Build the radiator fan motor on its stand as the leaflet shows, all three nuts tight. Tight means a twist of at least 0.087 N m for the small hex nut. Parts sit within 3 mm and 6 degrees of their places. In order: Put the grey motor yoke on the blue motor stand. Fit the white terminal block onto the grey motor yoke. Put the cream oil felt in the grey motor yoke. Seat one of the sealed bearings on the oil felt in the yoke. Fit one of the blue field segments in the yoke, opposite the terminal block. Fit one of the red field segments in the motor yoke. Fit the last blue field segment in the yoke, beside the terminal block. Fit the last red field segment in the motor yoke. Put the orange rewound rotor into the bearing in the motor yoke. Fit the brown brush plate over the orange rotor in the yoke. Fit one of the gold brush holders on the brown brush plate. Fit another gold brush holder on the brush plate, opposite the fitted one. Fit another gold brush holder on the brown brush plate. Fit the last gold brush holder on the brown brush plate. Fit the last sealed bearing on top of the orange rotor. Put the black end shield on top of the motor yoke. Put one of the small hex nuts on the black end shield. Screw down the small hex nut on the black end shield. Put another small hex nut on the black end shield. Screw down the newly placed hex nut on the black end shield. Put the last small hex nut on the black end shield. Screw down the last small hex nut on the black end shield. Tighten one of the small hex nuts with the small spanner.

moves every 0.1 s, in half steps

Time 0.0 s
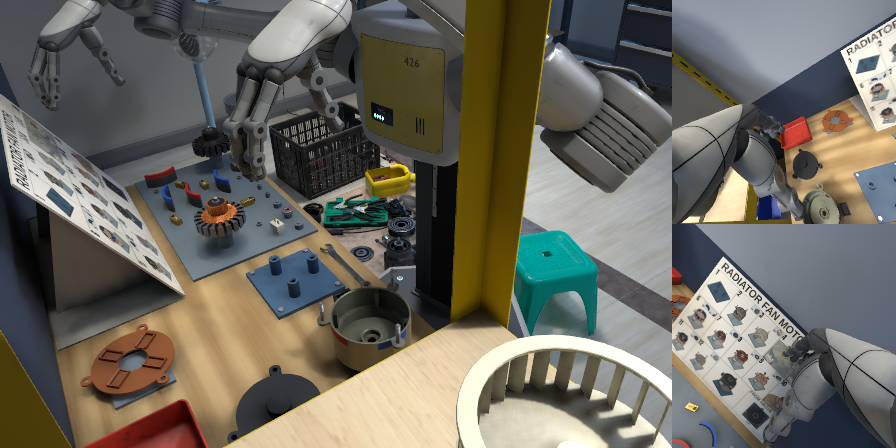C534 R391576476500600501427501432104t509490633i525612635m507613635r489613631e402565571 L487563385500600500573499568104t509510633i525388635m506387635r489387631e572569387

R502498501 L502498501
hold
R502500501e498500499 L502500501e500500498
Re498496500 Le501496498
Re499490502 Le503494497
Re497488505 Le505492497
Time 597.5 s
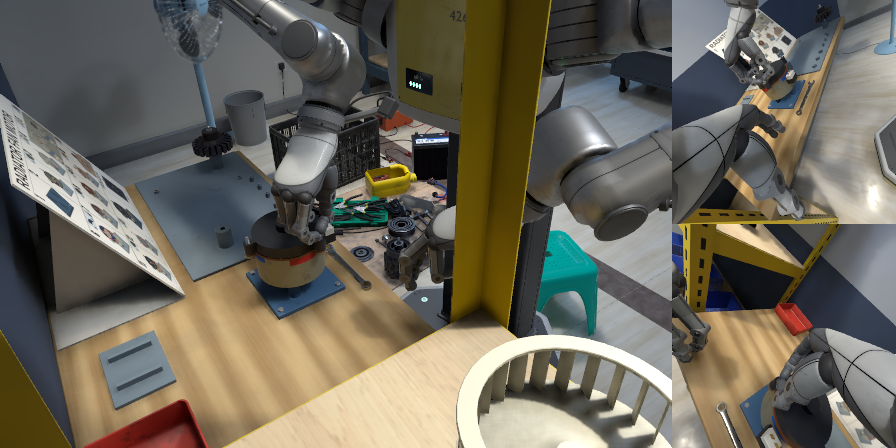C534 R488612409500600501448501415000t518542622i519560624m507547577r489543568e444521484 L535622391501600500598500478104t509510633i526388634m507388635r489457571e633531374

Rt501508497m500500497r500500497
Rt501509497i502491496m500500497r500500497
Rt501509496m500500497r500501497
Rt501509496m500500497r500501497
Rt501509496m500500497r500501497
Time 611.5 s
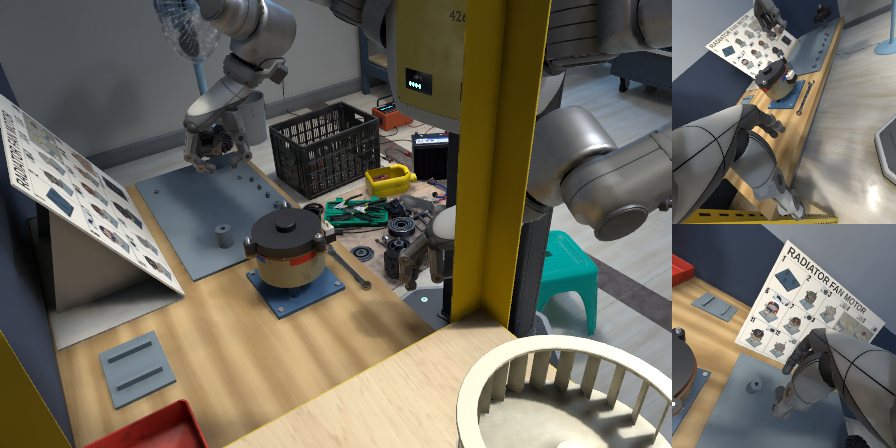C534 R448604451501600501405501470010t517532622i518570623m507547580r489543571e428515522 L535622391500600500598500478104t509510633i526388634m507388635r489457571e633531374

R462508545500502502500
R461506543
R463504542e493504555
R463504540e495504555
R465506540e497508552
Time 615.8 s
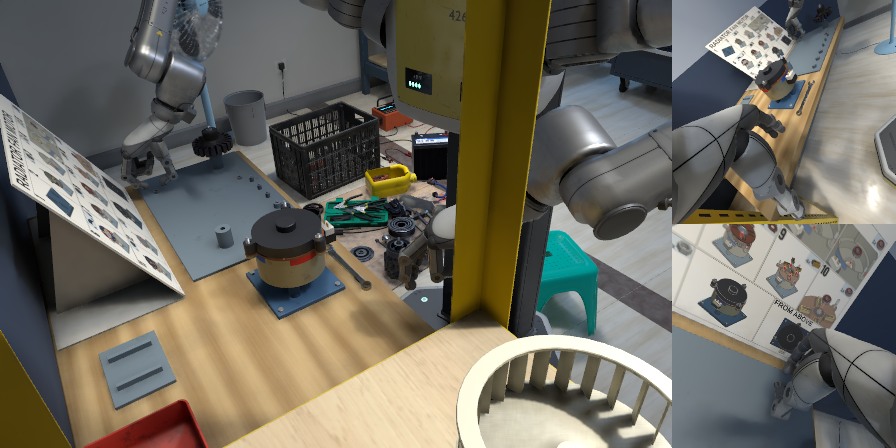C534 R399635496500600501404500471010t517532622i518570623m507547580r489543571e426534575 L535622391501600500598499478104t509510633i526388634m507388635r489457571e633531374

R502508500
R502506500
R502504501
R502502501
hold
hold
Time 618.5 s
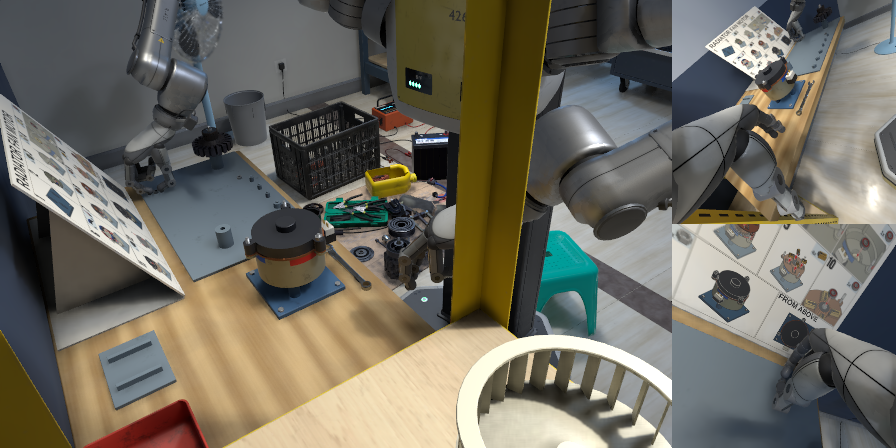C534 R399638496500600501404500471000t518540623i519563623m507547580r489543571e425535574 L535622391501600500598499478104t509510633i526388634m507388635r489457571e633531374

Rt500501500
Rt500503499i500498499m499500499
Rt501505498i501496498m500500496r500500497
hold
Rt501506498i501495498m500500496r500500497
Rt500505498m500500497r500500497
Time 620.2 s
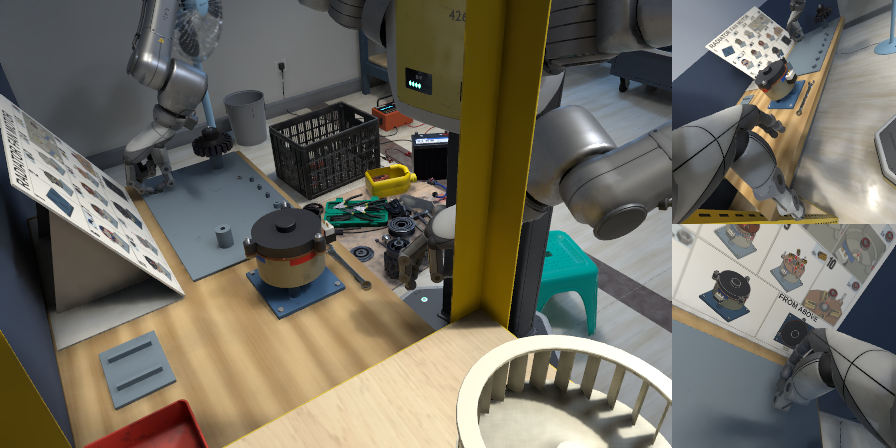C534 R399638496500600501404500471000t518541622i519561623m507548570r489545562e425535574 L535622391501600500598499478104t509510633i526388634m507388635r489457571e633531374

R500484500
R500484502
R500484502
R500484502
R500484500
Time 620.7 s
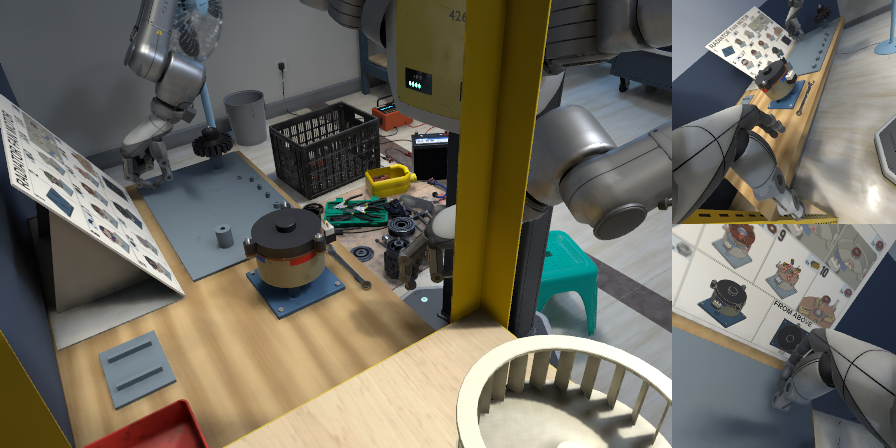C534 R399634496500600501404500471000t518542622i519561623m507548570r489545562e427534576 L535622391501600500598499478104t509510633i526388634m507388635r489457571e633531374

R500484500
R502484500
R502484501
hold
hold
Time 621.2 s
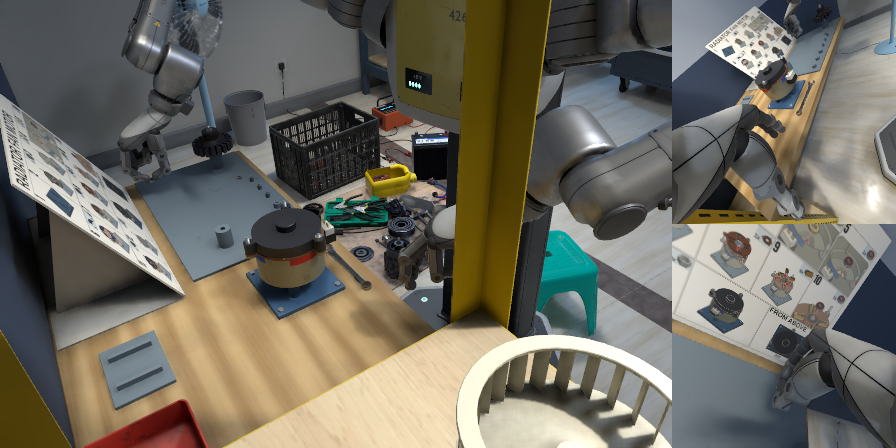C534 R399630496500600501404500471000t518542622i519561623m507548570r489545562e428533578 L535622391501600500598499478104t509510633i526388634m507388635r489457571e633531374

R500498500
hold
R502496500
R504486501
R507474502
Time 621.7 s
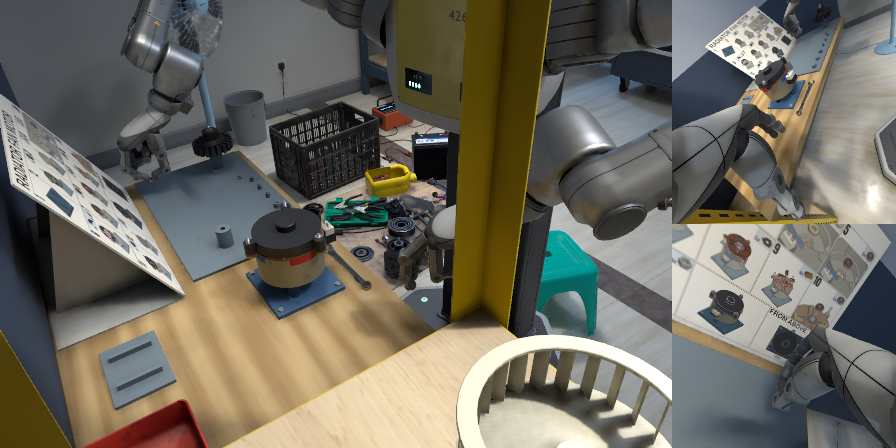C534 R399629495500600501404500471000t518542622i519561623m507548570r489545562e428532578 L535622391501600500598499478104t509510633i526388634m507388635r489457571e633531374

R509468502
R510470500
R509472496
R509472496
R511474493500498498500
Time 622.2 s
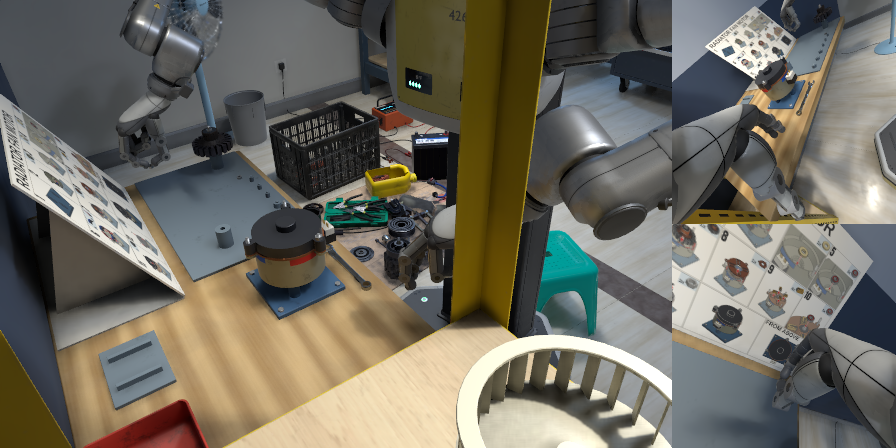C534 R401621495500600501404500471000t518542622i519561623m507548570r489545562e430530581 L535622391501600500598499478104t509510633i526388634m507388635r489457571e633531374

R512476489500496498500
R516478488500494500500
R519478485500494500500
R524478480500492500500
R527478475500492500500
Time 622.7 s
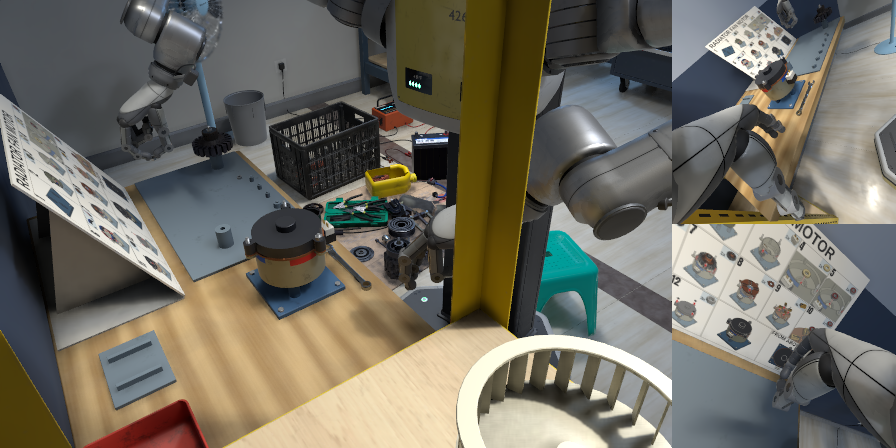C534 R405615490501600501406501466000t518542622i519561623m507548570r489545562e430528580 L535622391501600500598499478104t509510633i526388634m507388635r489457571e633531374

R528480472500492500500e494484477
R530482472500492500500
R532480469500492500500
R533480467500492500500
R533484467500492500500
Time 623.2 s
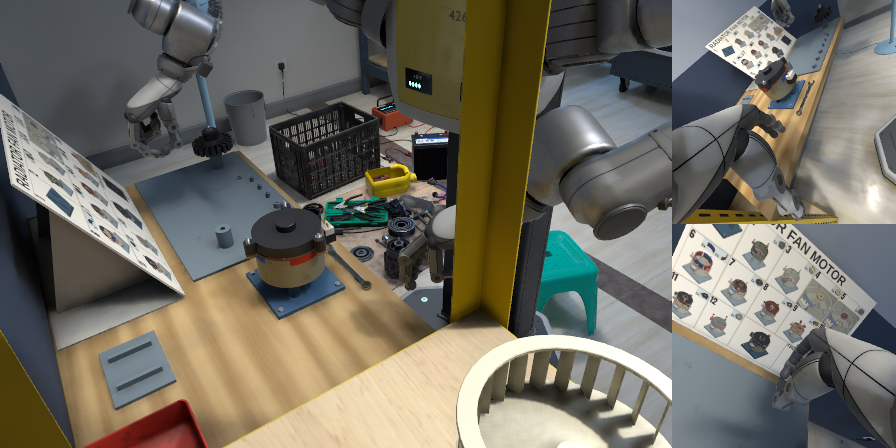C534 R414610482500600501409500459000t518542622i519561623m507548570r489545562e429525573 L535622391501600500598499478104t509510633i526388634m507388635r489457571e633531374

R533486469500490498500
R532486469500488498500
R530488470500486500500
R530490470500486500500
R531492467498484500500e496488468
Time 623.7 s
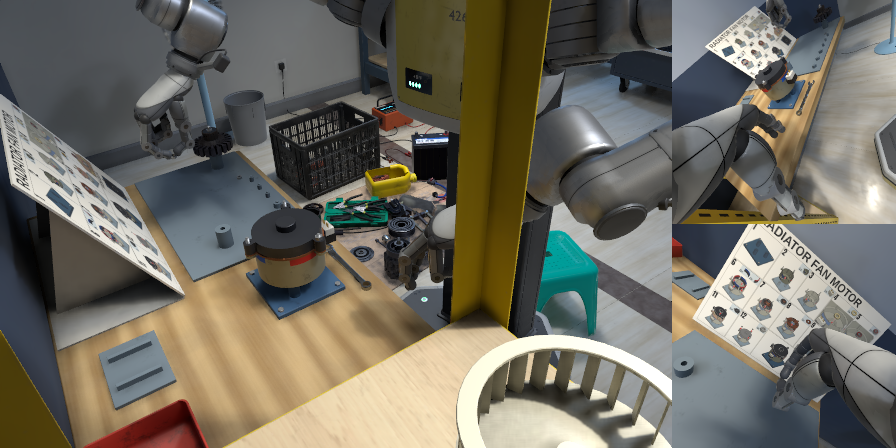C534 R422607473501600501414501448000t518542622i519561623m507548570r489545562e427523566 L535622391501600500598499478104t509510633i526388634m507388635r489457571e633531374

R529492466498482500500
R529490466500482500500
R528490464500484500500
R530492462498482499500
R530494462498482499500
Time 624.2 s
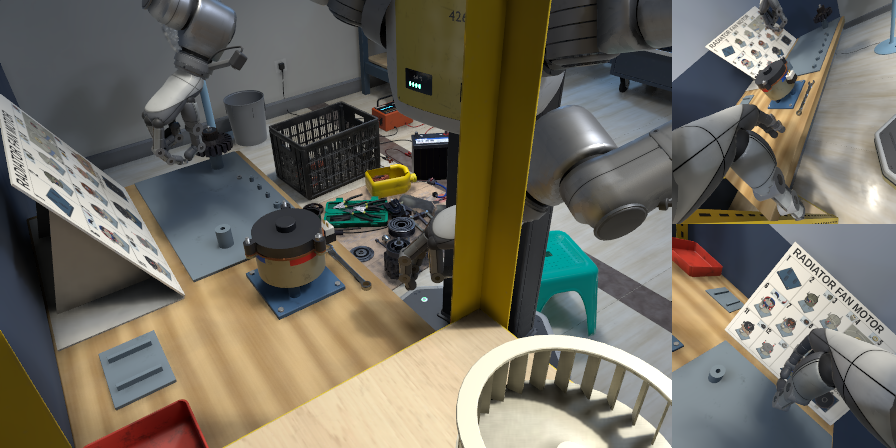C534 R430605462500600501424501435000t518542622i519561623m507548570r489545562e426521557 L535622391501600500598499478104t509510633i526388634m507388635r489457571e633531374

R528494462500482500500
R528492462500482500500
R528492462498482500500
R528492462498484500500e499492461
R526494463500484498500
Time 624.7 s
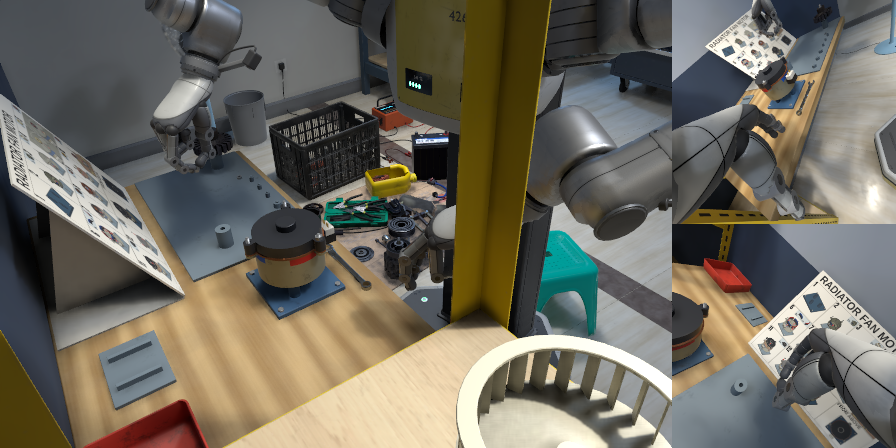C534 R438604451500600501436501423000t518542622i519561623m507548570r489545562e425519547 L535622391501600500598499478104t509510633i526388634m507388635r489457571e633531374

R525494461500482500500
R525494461498482500500
R525494461498484499500
R524494463500484498500
R522496464500482500500
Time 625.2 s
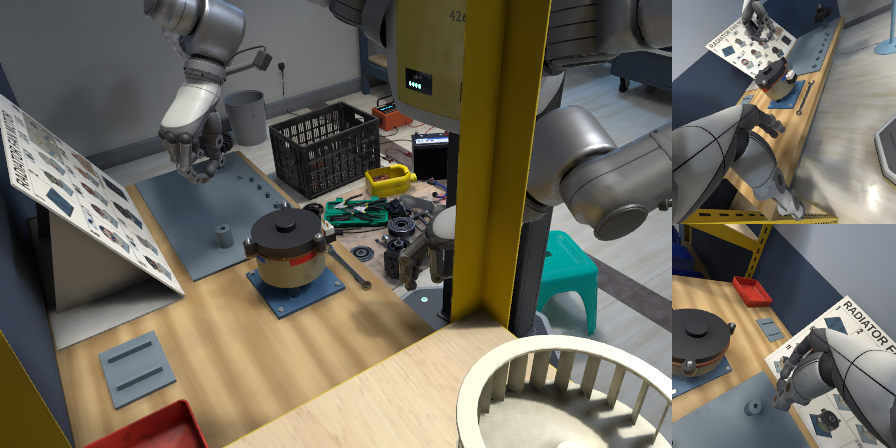C534 R444603441500600501448501415000t518542622i519561623m507548570r489545562e425519537 L535622391501600500598499478104t509510633i526388634m507388635r489457571e633531374

R524498465498482500500
R524498465498484500500
R522498466498484500500e503502464
R522500466498482499500e503502464
R522502466500482498500e500508465
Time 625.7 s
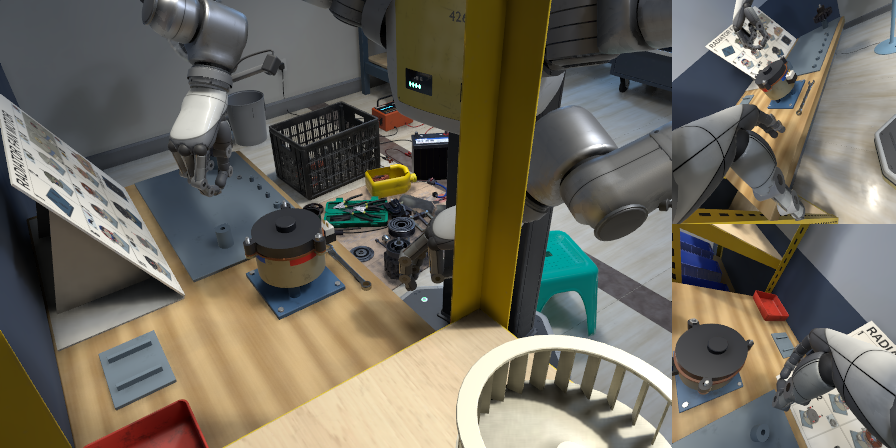C534 R450603431499600501463501407000t518542622i519561623m507548570r489545562e425519528 L535622391501600500598500478104t509510633i526388634m507388635r489457571e633531374

R520502464500482500500
R520502466498482500500
R519500468498484500500
R517500471498484499500
R518500473498484499500
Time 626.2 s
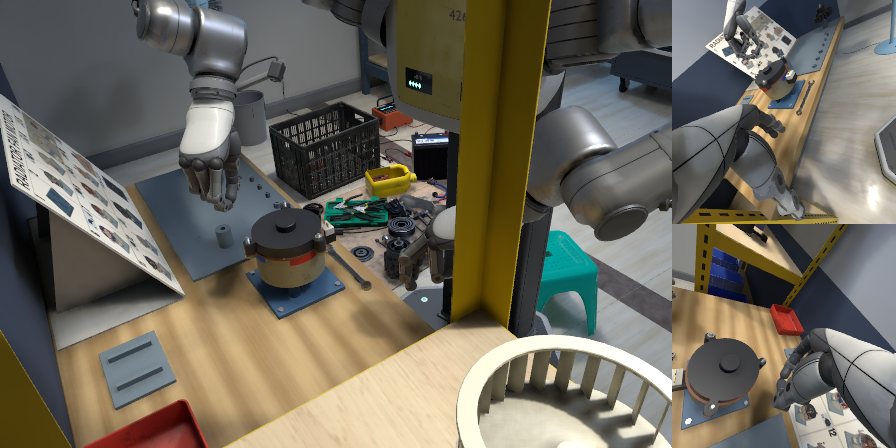C534 R457603420500600501480501402000t518542622i519561623m507548570r489545562e426522519 L536622391501600500598500478104t509510633i526388634m507388635r489457571e633531374

R516502475500486500500
R515504478500486500500
R515506478498486500500
R514506480498490499500
R515510484500494498500
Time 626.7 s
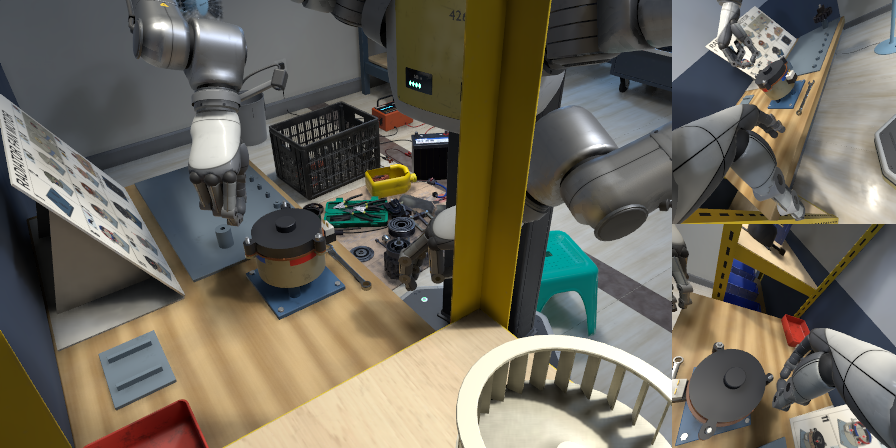C534 R461605412500600501493501400000t518542622i519561623m507548570r489545562e426526512 L536622391501600500598500478104t509510633i526388634m507388635r489457571e633531374

R513514484498494500500
R511514487
R507508494
hold
hold
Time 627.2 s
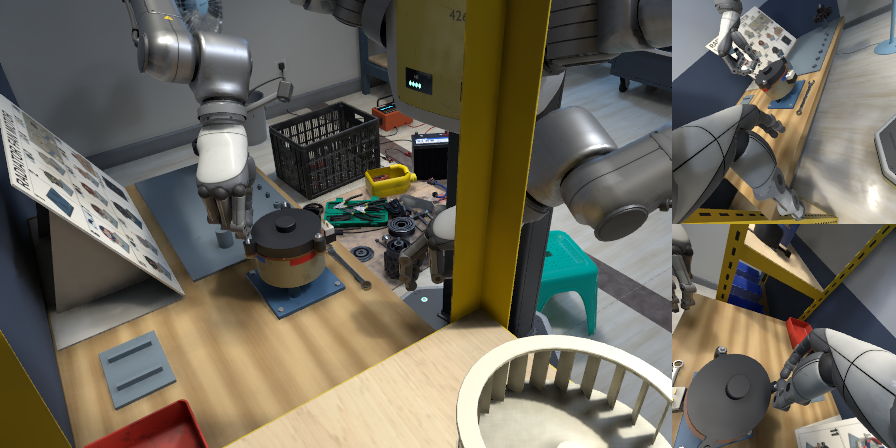C534 R463608409499600500496500400000t518542622i519561623m507548570r489545562e426528508 L536622391501600500598500478104t509510633i526388634m507388635r489457571e633531374

hold
hold
R500498502
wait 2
R501500504
R501502504
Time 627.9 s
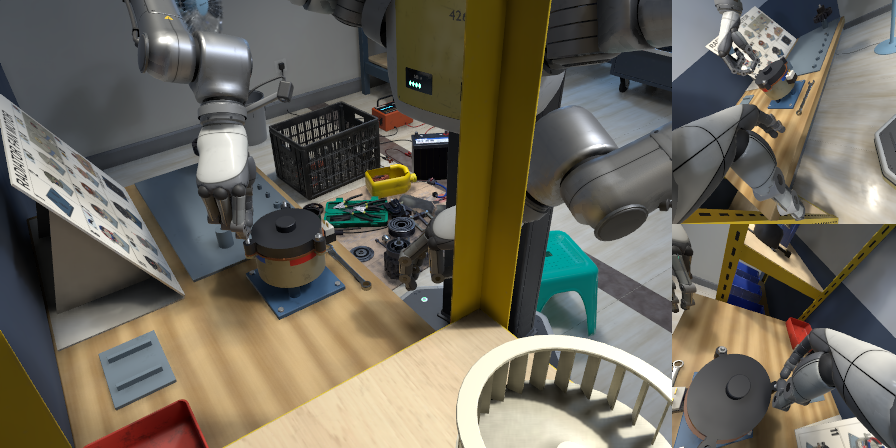C534 R463608409499600500496500400000t518542622i519561623m507548570r489545562e426528508 L536622391501600500598500478104t509510633i526388634m507388635r489457571e633531374

R501504504
hold
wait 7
R499500504
hold
hold
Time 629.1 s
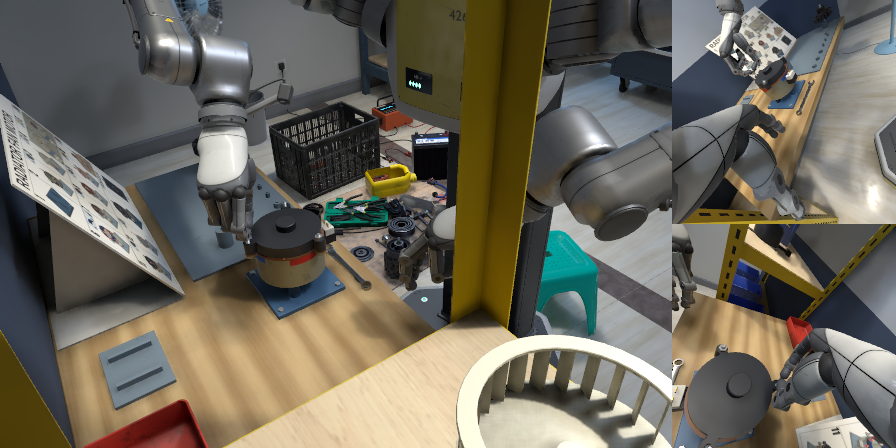C534 R463609410499600500496500400000t518542622i519561623m507548570r489545562e426529508 L536622391501600500598500478104t509510633i526388634m507388635r489457571e633531374

R501498504
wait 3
R499500504
R499502504
R501502504
R500502502
R500502502
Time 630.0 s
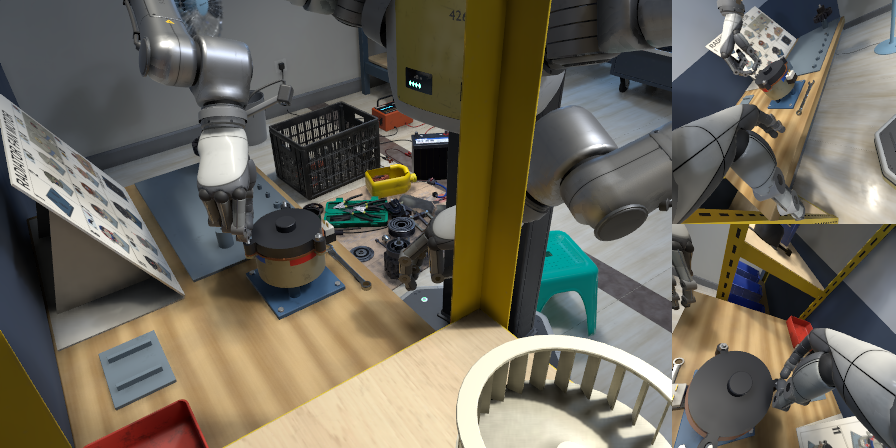C534 R463610410499600500496500400000t518542622i519561623m507548570r489545562e426529508 L536622391501600500598500478104t509510633i526388634m507388635r489457571e633531374

hold
R501500504
R501502504
hold
R501502504
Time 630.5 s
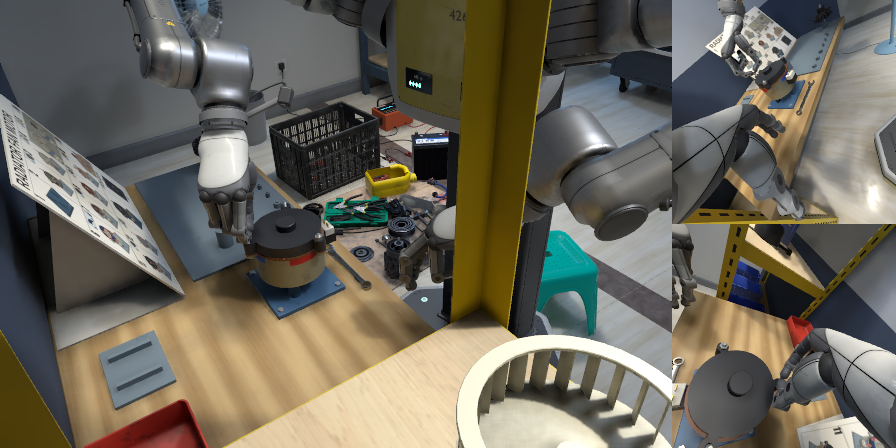C534 R463610410499600500496500400000t518542622i519561623m507548570r489545562e426529508 L536622391500600500598500478104t509510633i526388634m507388635r489457571e633531374

hold
hold
hold
Rt500504499
hold
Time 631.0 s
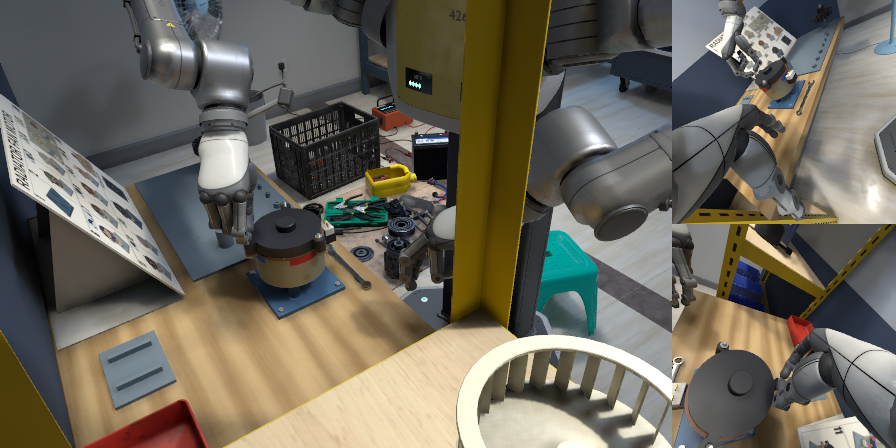C534 R463611410499600500496500400000t518542622i519561624m507548570r489545562e426530508 L536622391501600500598500478104t509510633i526388634m507388635r489457571e633531374

hold
R500498502500510500500
R500500502500522500500
R501500504500528500500t500504499i501494498
R501498504500528500500
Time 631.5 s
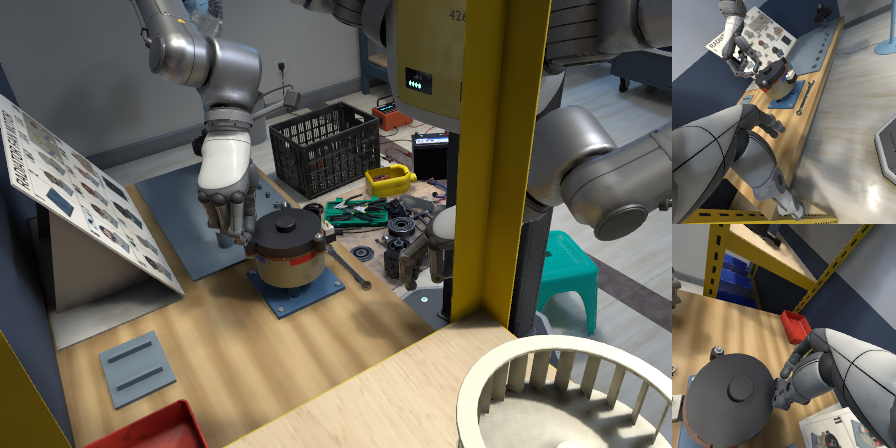C534 R463611410500600500482500402000t518543622i519561624m507548570r489545562e428527506 L536622391501600500598500478104t509510633i526388634m507388635r489457571e633531374

R501498504500530502500
R501498504500530502500
R501498504500532500500
R501498504500532500500
R501498504500532502500
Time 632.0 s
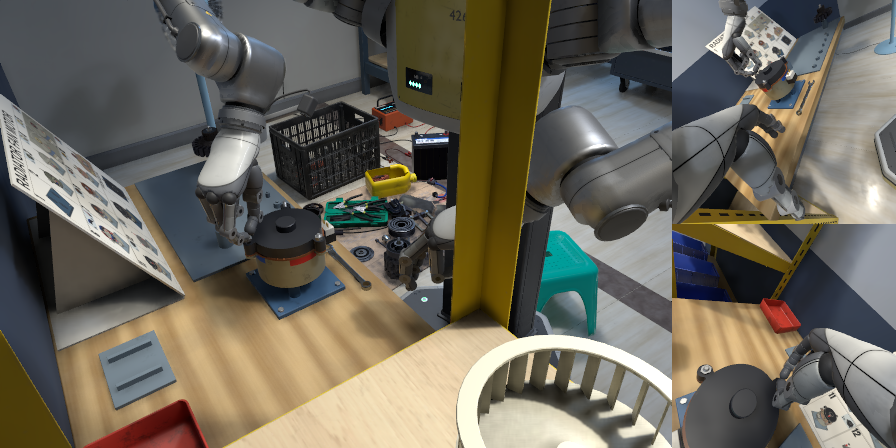C534 R463611410500600501455501411000t518542623i520561624m507548570r489545562e431524501 L536622391501600500598500478104t509510633i526388634m507388635r489457571e633531374

R503498503500534502500
R503498503500534500500
R503498503500534500500e523492469
R503498503500534502500e525492467
R503498503500534502500e522496466
